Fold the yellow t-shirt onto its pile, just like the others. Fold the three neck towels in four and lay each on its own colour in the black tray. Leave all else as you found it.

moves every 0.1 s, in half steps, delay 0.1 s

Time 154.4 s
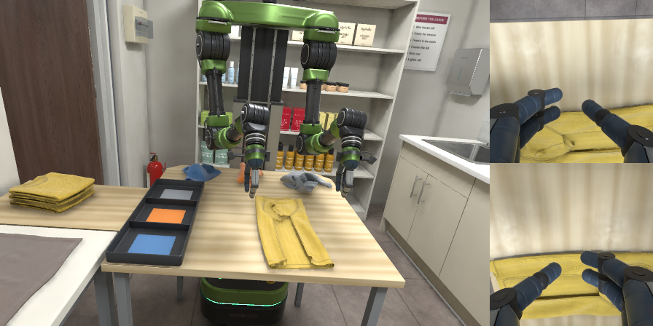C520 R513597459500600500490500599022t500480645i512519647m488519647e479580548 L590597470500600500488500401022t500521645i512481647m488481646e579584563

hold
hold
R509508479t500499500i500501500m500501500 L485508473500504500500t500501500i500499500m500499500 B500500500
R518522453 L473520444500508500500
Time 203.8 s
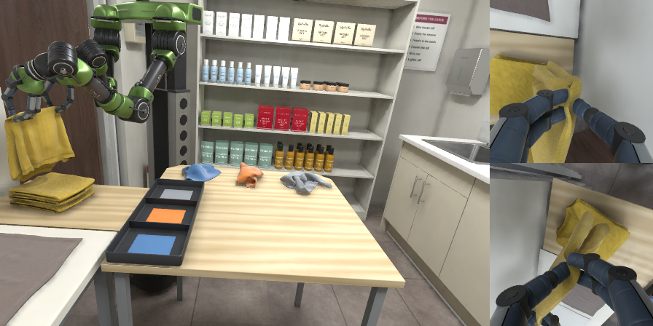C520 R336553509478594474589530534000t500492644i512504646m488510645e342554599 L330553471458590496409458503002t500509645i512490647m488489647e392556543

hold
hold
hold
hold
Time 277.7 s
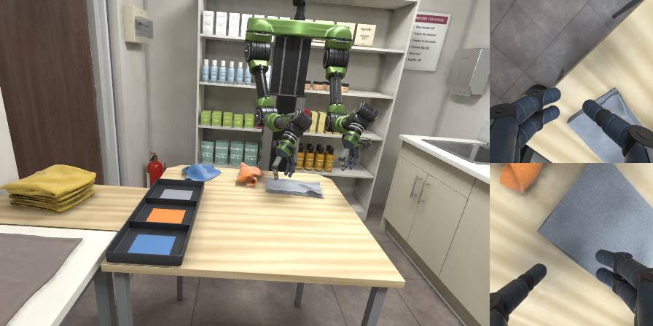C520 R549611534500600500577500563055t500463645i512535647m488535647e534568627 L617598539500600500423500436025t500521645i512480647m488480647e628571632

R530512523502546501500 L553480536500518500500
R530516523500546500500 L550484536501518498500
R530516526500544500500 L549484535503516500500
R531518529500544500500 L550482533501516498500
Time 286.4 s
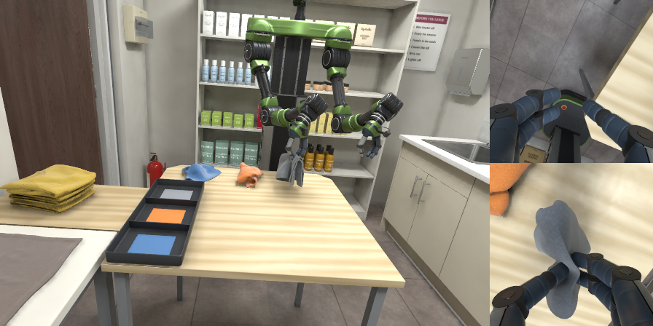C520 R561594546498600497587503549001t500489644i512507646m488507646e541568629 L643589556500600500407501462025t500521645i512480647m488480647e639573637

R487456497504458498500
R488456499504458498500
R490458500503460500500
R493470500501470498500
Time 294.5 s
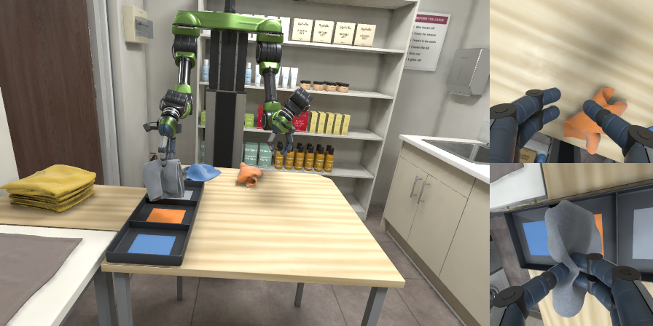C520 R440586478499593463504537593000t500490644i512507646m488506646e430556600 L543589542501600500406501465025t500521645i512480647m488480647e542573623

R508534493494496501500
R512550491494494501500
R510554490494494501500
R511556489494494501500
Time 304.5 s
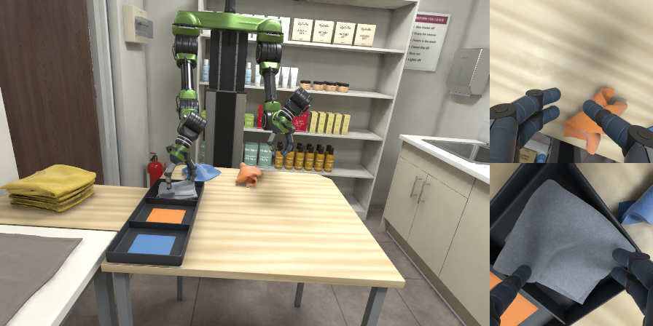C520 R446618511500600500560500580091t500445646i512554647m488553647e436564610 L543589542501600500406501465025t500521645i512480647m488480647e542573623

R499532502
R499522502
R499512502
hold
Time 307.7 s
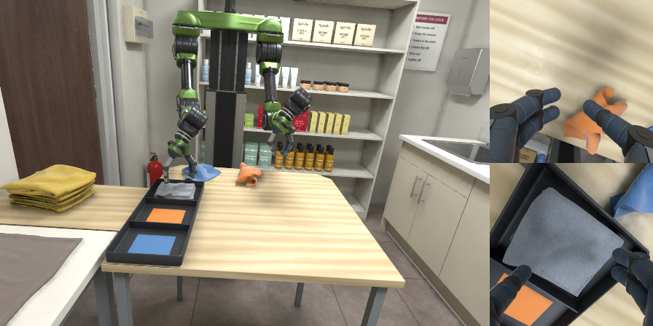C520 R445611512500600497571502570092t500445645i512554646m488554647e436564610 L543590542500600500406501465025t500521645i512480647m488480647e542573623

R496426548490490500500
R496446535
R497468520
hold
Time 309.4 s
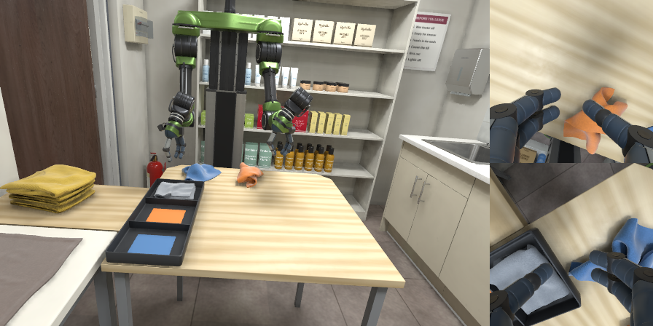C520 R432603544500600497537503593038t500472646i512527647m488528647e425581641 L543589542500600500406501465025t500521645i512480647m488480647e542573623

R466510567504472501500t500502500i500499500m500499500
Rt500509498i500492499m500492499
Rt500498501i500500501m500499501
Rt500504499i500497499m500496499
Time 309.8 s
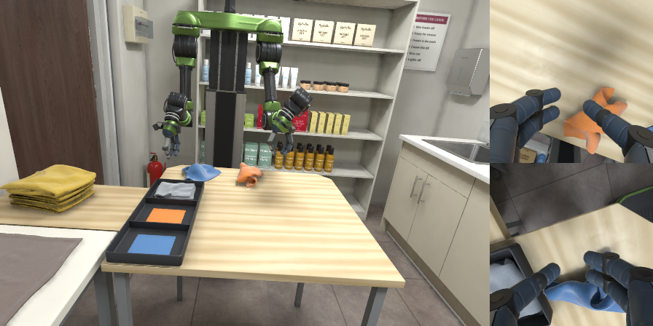C520 R426605556500600499521501598025t500479644i512522646m488523646e423584652 L543589542501600500406501465025t500521645i512480647m488480647e542573623

Rt500496502i500502501m500501501
Rt500497501
Rm500502501 B500501500
B499507500
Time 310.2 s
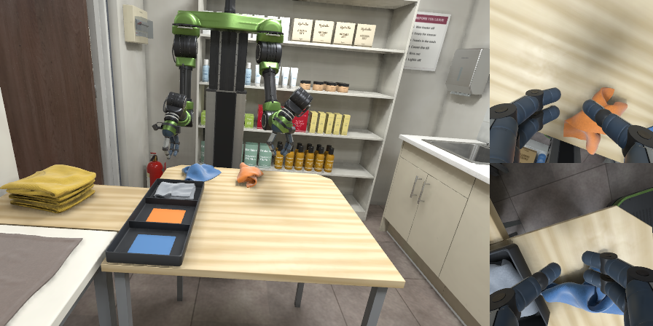C520 R426605556500600500520500598025t500479645i512521646m488521646e423584653 L543590542501600500406501465025t500521645i512480647m488480647e542573623

B497519500
R503498502 B495534499
B493546499
B492554499
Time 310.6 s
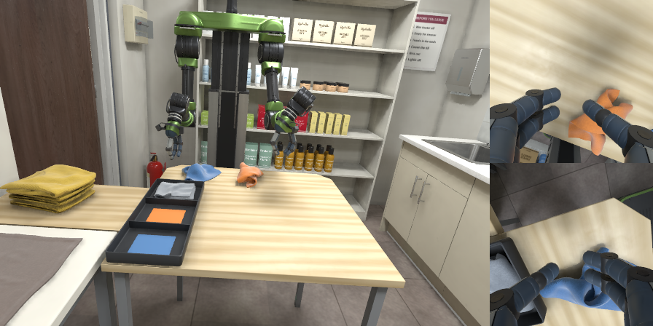C520 R431606557501600500520500598027t500477645i512521646m488522647e430584654 L549589543501600500406501465025t500521645i512480647m488480647e550573624

B491559499
B491561499
B492558499
B493551499
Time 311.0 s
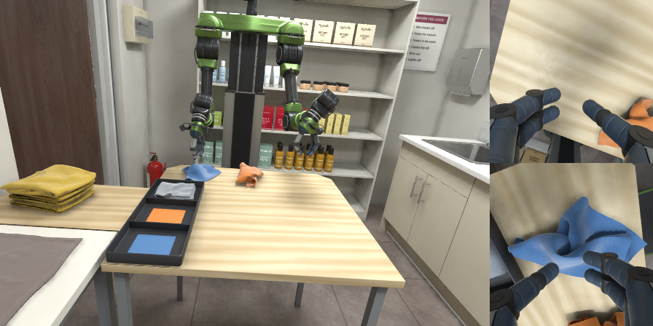C520 R457605561500600500520500598027t500477645i512521646m488522647e454584658 L575590547500600500406500466025t500521645i512480647m488480647e574573628

B494541499
B496529500
B498515500
hold
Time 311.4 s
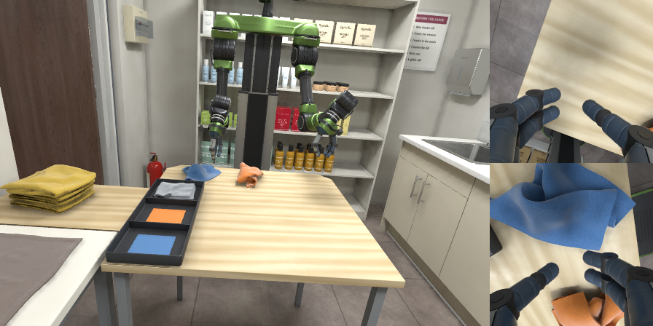C520 R475605564500600500521500598027t500477645i512521646m488522647e472584661 L593590549500600500406500466025t500521645i512480647m488480647e591573630

hold
hold
hold
hold
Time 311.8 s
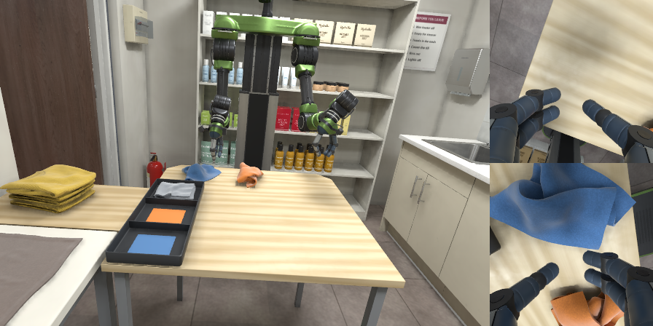C520 R475606564501600500521500598027t500477645i512521646m488522647e473584661 L592589549501600500406501466025t500521645i512480647m488480647e592573630

hold
hold
hold
R496498502 L493498502498502499500t500501500i500499500m500499500
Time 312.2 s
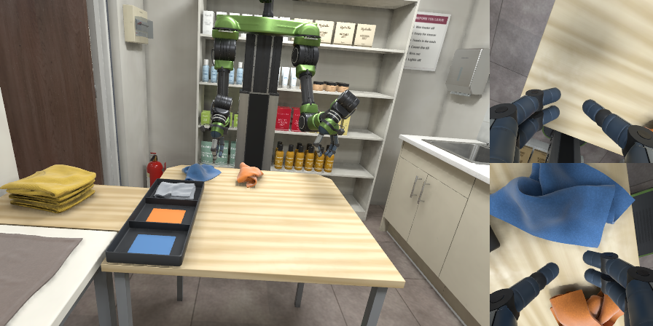C520 R476605564500600500521500598027t500477645i512521646m488522647e473584661 L594590549500600500406500466025t500521645i512480647m488480647e593573630

R488496506500504500500 L474502508494512495500t500502500i500498500m500498500
R480492510500508500500 L453508515486524492500
R471492511500510500500 L433514522481534488500i500499500
R466490512500512500500 L423514524480538487500
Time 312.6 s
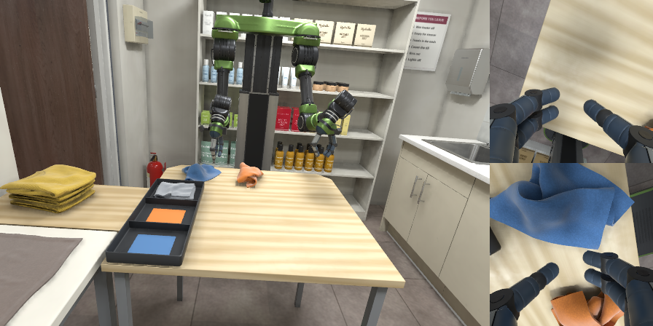C520 R474605565500600500522500597027t500477645i512521646m488522647e473584661 L590590550502600498405501470028t500523645i512478647m488478647e591574632

R463492512500512500500 L416514524478540486500
R461492511500512500500 L413512521478540486500
R464494510500512500500 L411512520478540486500
R464492510499514502500 L413514521478540486500
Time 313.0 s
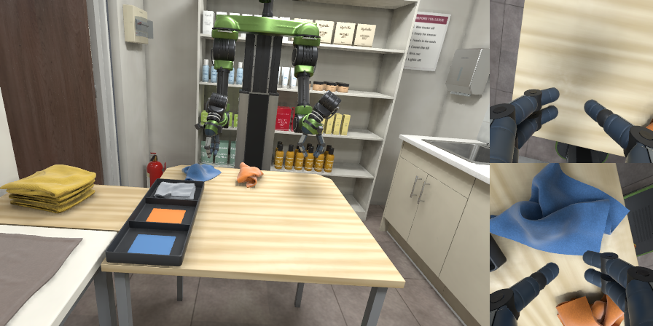C520 R469604566500600500528500596027t500477645i512521646m488522647e472584662 L578592552508599485401507490028t500523645i512478647m488478647e585577638

R464492510499514502500 L412516523477540487500
R464490510499514502500 L412520526477540487500
R464490510500512500500 L412520526477540487500
R466490512500512500500 L416520524480540487500
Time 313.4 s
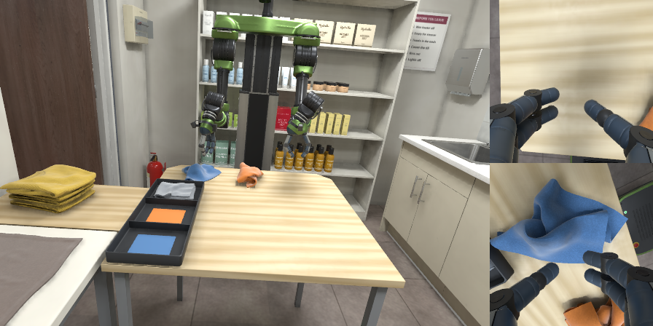C520 R463603567500600500535500594027t500477645i512521646m488522647e472584662 L564595555511595471402515511028t500523645i512478647m488478647e581580646

R470492510500512500500 L423520521483540482500
R475494509500512500500 L429522521489538479500
R482496507500510500500 L433520522491538475500
R484496505500510500500 L434520523492538474500
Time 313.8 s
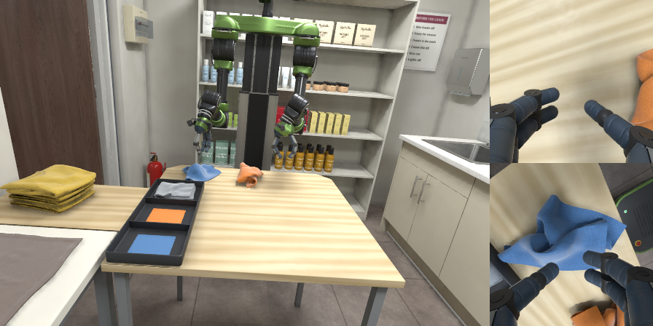C520 R458602569500600500541500591027t500477645i512521646m488522647e471584662 L552598558512591460408525529028t500523645i512478647m488478647e577581651

R484496505500510500500 L438520525492538474500
R482494507500510500500 L439520526494536472500
R484494508500510500500 L441520528494536472500
R484494508499510502500 L439520526494536472500
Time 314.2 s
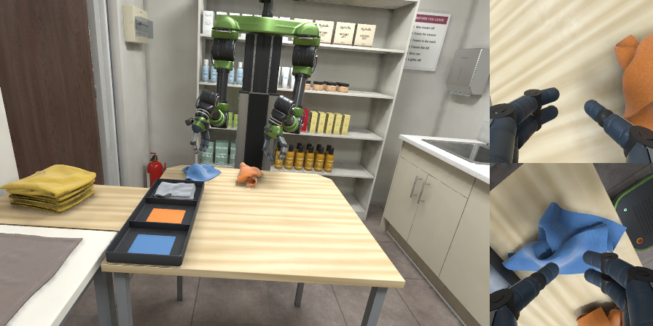C520 R456601569500600500546500589027t500477645i512521646m488522647e471584662 L542601561516587453420539545028t500523645i512478647m488478647e574582653

R484494508499510502500 L439520524494538472500
R484494508502510501500 L439520524494538472500
R484494508502510501500 L439518521494538472500
R482496507500510500500 L439518521492536474500
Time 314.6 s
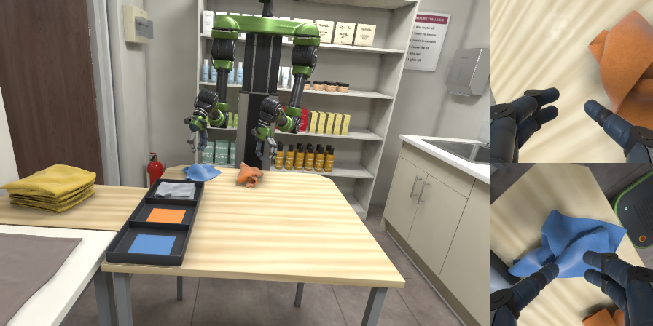C520 R453601570500600499551501586027t500477645i512521646m488522647e471584662 L532605565519582447437552558028t500523645i512478647m488478647e571582655

R482496507500510500500 L440516519492536474500
R482496507500510500500 L439516521494536472500
R484494508500510500500 L439516521494538472500
R485496506500510500500 L436518521494538472500
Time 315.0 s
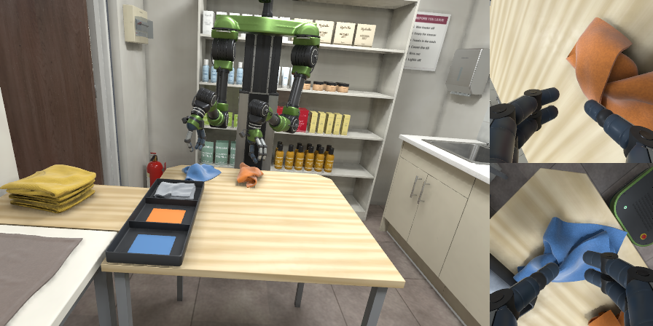C520 R450600571500600500555500583027t500477645i512521646m488522647e470584662 L523607567520577440458562566028t500523645i512478647m488478647e567581655

R484496505500510500500 L436518521494538472500
R485496503500510500500 L439518521494536475500
R489496504 L449528511496526482500
L460538502
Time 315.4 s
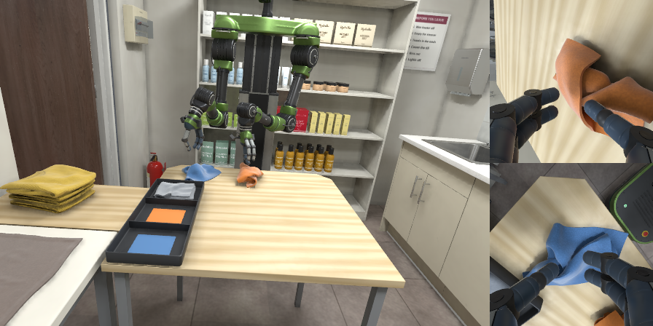C520 R447600572500600500560500580027t500477645i512521646m488522647e470584662 L513610570519572433482569570028t500523645i512478647m488478647e563581655

L475532496498506496500
hold
L497508500
hold
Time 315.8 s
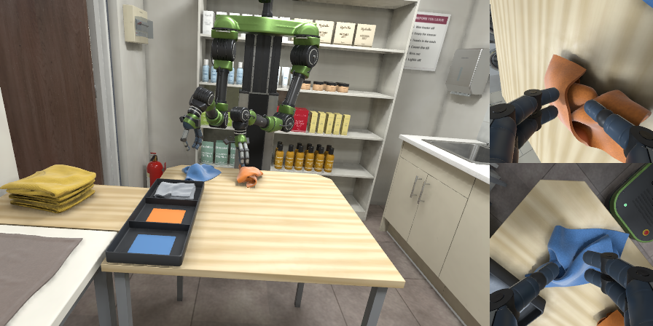C520 R446600572500600500561500579027t500477645i512521646m488522647e470584661 L507615570518570431490571570028t500523645i512478647m488478647e561580655

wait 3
L502498501
R504498501 L504498501
hold
L504498501
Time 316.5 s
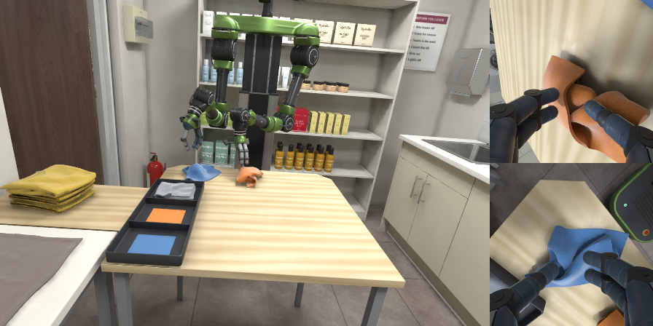C520 R447600572500600500561500579027t500477645i512521646m488522647e470584661 L507616570518570431490571570028t500523645i512478647m488478647e561580655

hold
hold
L501502488
L500506474
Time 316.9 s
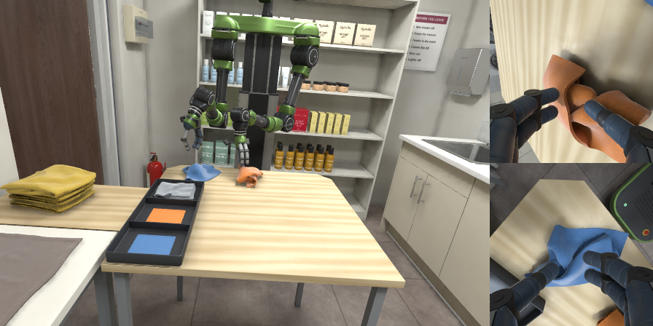C520 R447600572500600500561500579027t500477645i512521646m488522647e470584661 L508616570518570431490571570028t500523645i512478647m488478647e561580655

L499508462
L499510456
L499506459
L500504464
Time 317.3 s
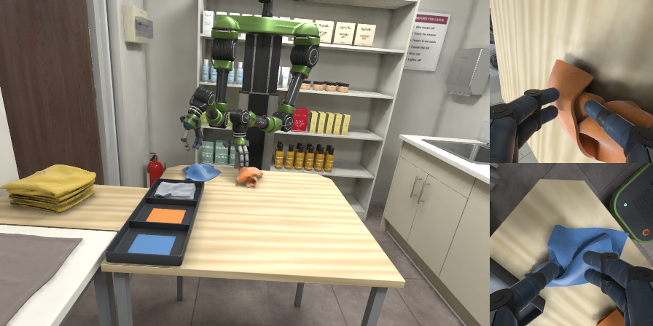C520 R447600572500600500561500579027t500477645i512521646m488522647e470584661 L507617564518571431490571570028t500523645i512478647m488478647e559579652

L500498467
L500496470
L494496478
L487496487
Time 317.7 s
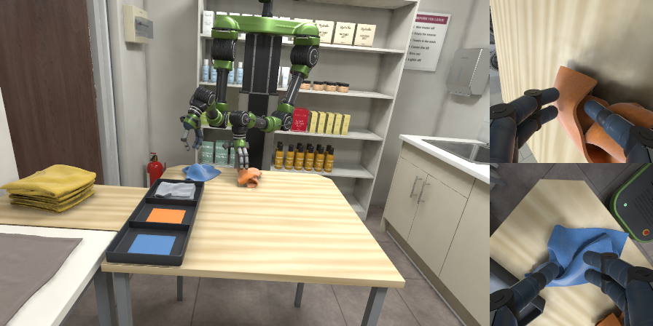C520 R447600572500600500561500579027t500477645i512521646m488522647e470584661 L507617558518570431490571570028t500523645i512478647m488478647e557577648

L482498497
L480498500
L479496501
L479498501
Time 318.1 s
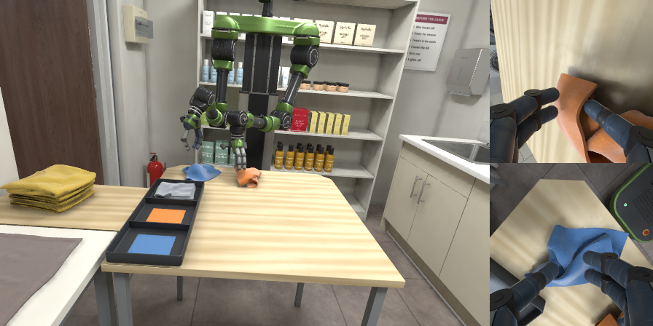C520 R447600572500600500561500579027t500477645i512521646m488522647e470584661 L504617557518570431490571570028t500523645i512478647m488478647e555576646

L485498503
hold
hold
hold
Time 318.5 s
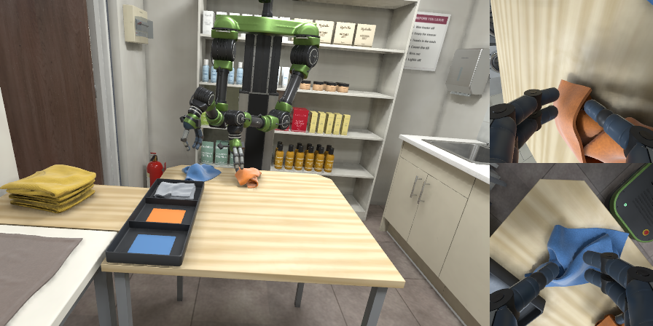C520 R447600572500600500561500579027t500477645i512521646m488522647e470584661 L502617557518570431490571570028t500523645i512478647m488478647e553575645

hold
L502500501t500505500i500495500m500495500
L504504501
L506506499
L508508499
L506506492
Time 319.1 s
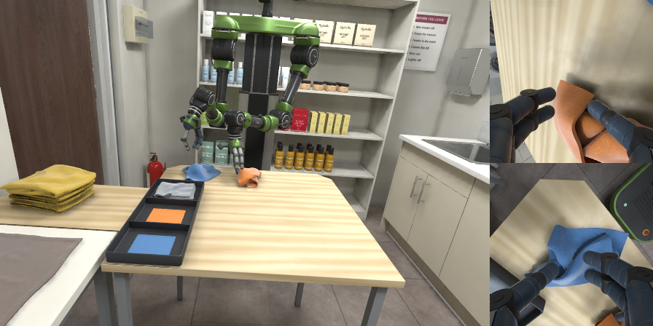C520 R447600572500600500561500579027t500477645i512521646m488522647e470584661 L502618557518570431490571570037t500528645i512474647m488473647e553575645

L505504486
L505500481
L506498476
L506498476
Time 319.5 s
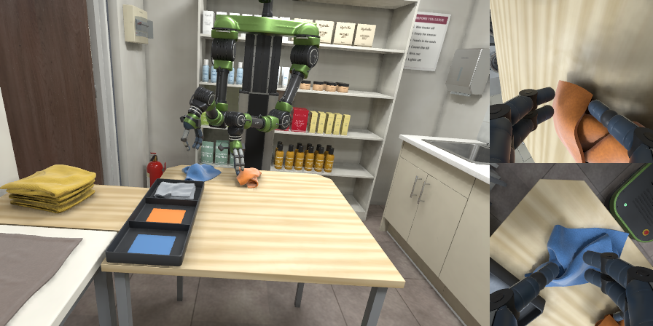C520 R447600572500600500561500579027t500477645i512521646m488522647e470584661 L502619555518570431490571570038t500528645i512473647m488473647e553575644

L504498478
L504498485
hold
hold
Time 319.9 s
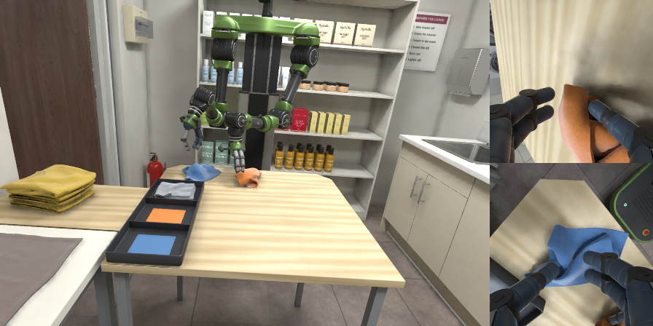C520 R447600572500600500561500579027t500477645i512521646m488522647e470584661 L503619552518570431490571570038t500528645i512473647m488473647e552573642

hold
hold
L501492508
L501488516
L499486522
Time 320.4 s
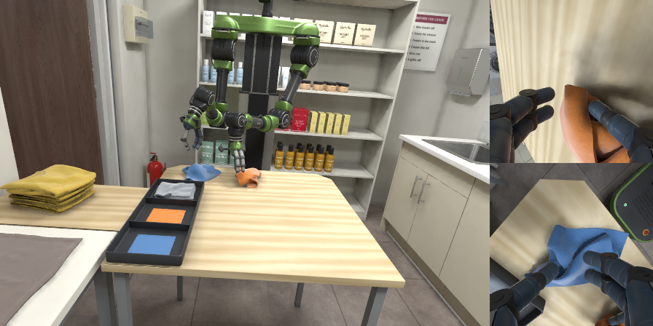C520 R447600572500600500561500579027t500477645i512521646m488522647e470584661 L503618552518570431490571570038t500528645i512473647m488473647e552573642

L498486526
L498490529
L500494530
L498496532
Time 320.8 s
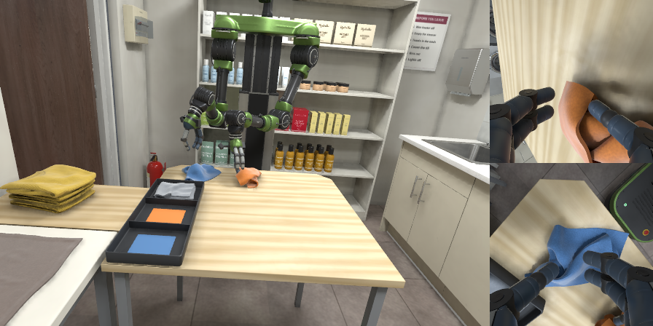C520 R447600572500600500561500579027t500477645i512521646m488522647e470584661 L502616555518570431490571570038t500528645i512473647m488473647e553574644

L496496528
L499496522
L499498514
hold
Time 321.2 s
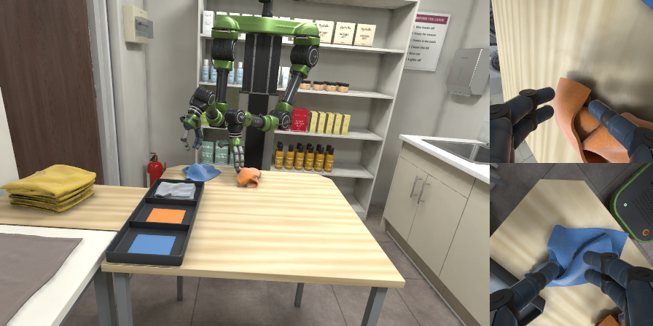C520 R447600572500600500561500579027t500477645i512521646m488522647e470584661 L502616559518570431490571570038t500528645i512473647m488473647e554575646

hold
hold
L505500494
L508500483
L511502479
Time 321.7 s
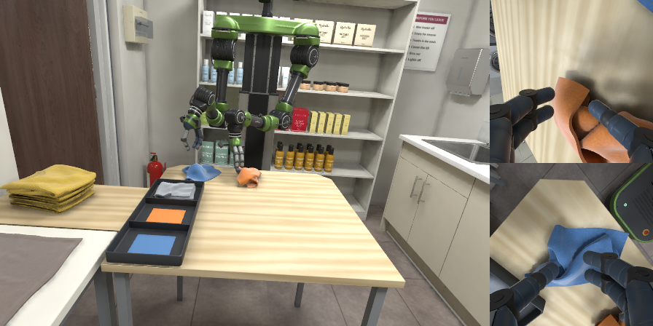C520 R447600572500600500561500579027t500477645i512521646m488522647e470584661 L502616559518570431490571570038t500528645i512473647m488473647e554576647

L513504477
L511504476
L508504476
L506502482
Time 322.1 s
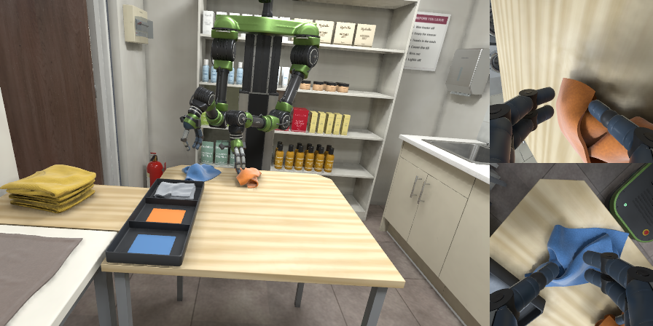C520 R447600572500600500561500579027t500477645i512521646m488522647e470584661 L503617555518571431490571570038t500528645i512473647m488473647e554575645

hold
hold
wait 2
L503502502t500495500i500505500m500506500
L503504502
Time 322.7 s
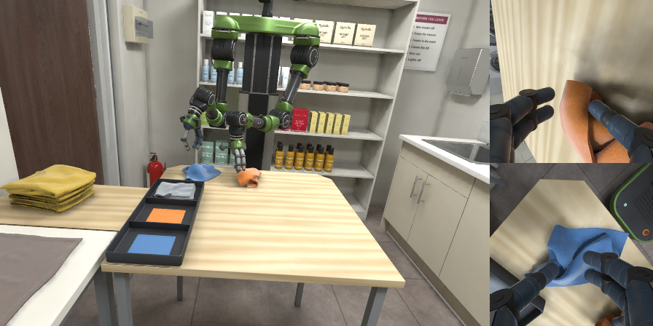C520 R447600572500600500561500579027t500477645i512521646m488522647e470584661 L504617553518570431490571570038t500528645i512473647m488473647e553574643

L503506502t500495500i500505500m500506500
L502506501t500495500i500505500m500506500
L502506501t500495500i500505500m500506500
L502506501t500495500i500505500m500506500
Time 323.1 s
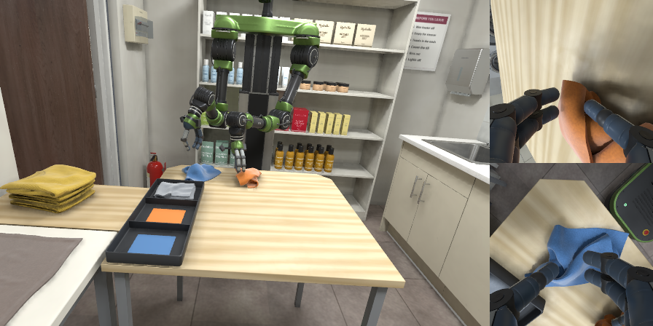C520 R447600572500600500561500579027t500477645i512521646m488522647e470584661 L504618553518570431490571570026t500522645i512479647m488480647e554574643

Lt500495500i500505500m500506500
Lt500495500i500505500m500506500
Lt500495500i500505500m500506500
Lt500495500i500505500m500506499
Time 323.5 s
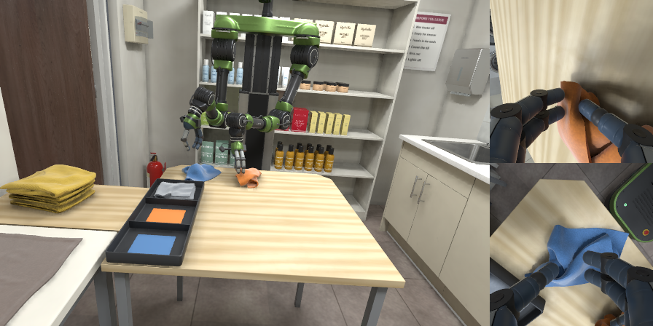C520 R447600572500600500561500579027t500477645i512521646m488522647e470584661 L504619553518570431490571570013t500516645i512485647m488487647e554574643

Lt500495500i500505500m500506499
Lt500495500i500505500m500506500
Lt500495500i500506500
Lt500494499i500506499m500507499
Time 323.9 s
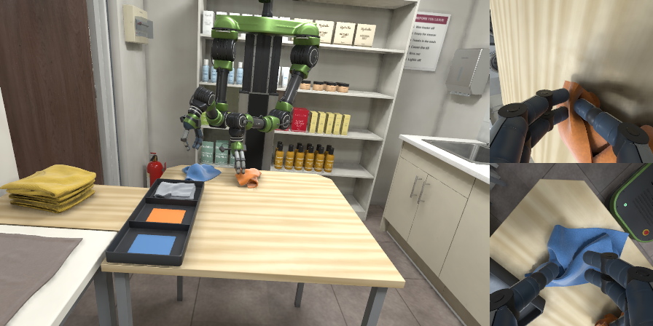C520 R447600572500600500561500579027t500477645i512521646m488522647e470584661 L504619553518570431490571570004t500512646i512490647m488491647e554574643

Lt500498499i500507499m500508498
Li500507499m500504498
Li500507499
Lt500494498i500503498m500506498
Lt500490497i500505497m500509497
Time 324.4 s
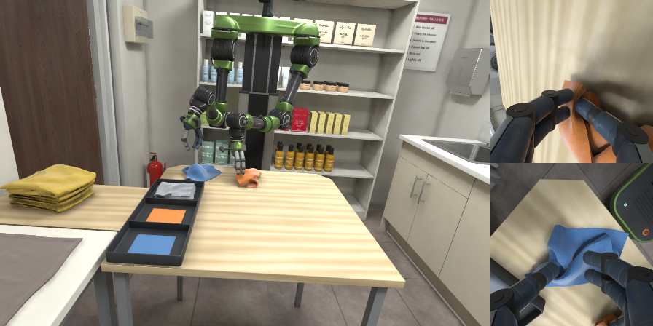C520 R447600572500600500561500579027t500477645i512521646m488522647e470584661 L504619553518570431490571570002t500513647i512494647m488493648e554574643

Lt500489495i500506496m500510496
Lt500490496i500506497
Lt500490496
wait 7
L502498501t500488495i500508496m500511495
L502496501t500480490i500514493m500517492
Lt500472485i500520490m500523488
L500494503i500520490
Lt500473485
hold
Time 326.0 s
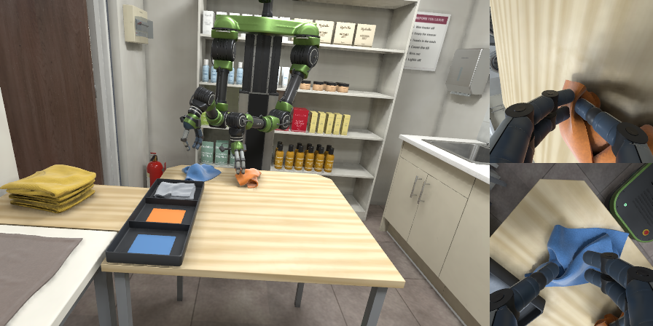C520 R447600572500600500561500579027t500477645i512521646m488522647e470584661 L504619553518570431490571570001t500512646i512495646m488493648e554574643

Li500519490
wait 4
L507484500
L510468500
L514454501
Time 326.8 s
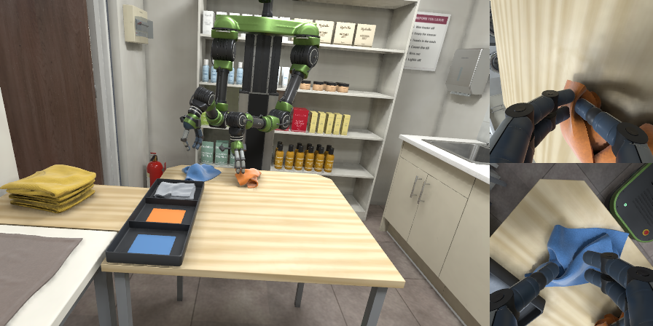C520 R447600572500600500561500579027t500477645i512521646m488522647e470584661 L504618553518570431490571570001t500512646i512495646m488493648e554574643

R503498502 L517450501502498501500
R508500503 L520458497503488510500
R512500507 L524466496505478516500
R517500508499502502500 L529474495507470523500
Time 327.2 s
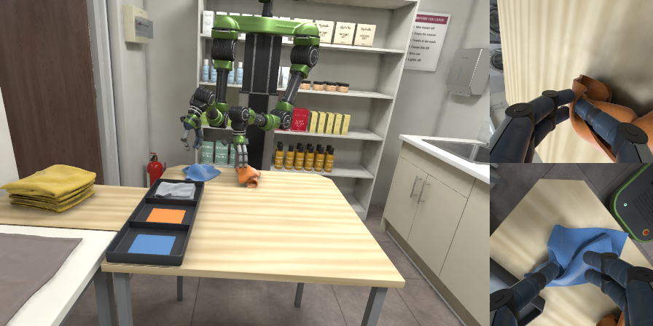C520 R447600572500600500561500579027t500477645i512521646m488522647e470584661 L506611553518571432486570570001t500512646i512495646m488493648e554574643

R518500509 L532478494508466526500
R520500510 L534480496508464529500
R520498510500502500500 L532480497508464529500
R523498510 L532480497508464529500m500523488
